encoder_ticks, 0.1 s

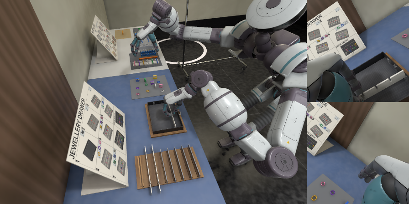R joints 114 52 -44 111 -115 103 -136, 746 -274 234, 0 0 -100, 100 0 0, 119, tips 21 -13 152, 30 130 154, 6 130 155. L joints 96 41 -51 124 42 -96 57, 718 96 48, 9 -3 -100, -99 10 -9, 0, tips 21 -48 152, 29 -66 154, 6 -67 154. Torso joints 280. Base. Camera 966 719 742, -17 -71 -68, -96 28 -5
3339,2640,1552,3309,734,3215,499,119,21,-13,152,30,130,154,6,130,155,3143,2515,1466,3465,2526,961,2697,0,21,-48,152,29,-66,154,6,-67,154,280,0,0,2048

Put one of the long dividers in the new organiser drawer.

3340,2639,1551,3309,734,3215,499,119,21,-13,152,30,130,154,6,130,155,3138,2516,1464,3465,2521,965,2697,0,21,-59,148,30,-58,151,6,-63,152,280,0,0,2048
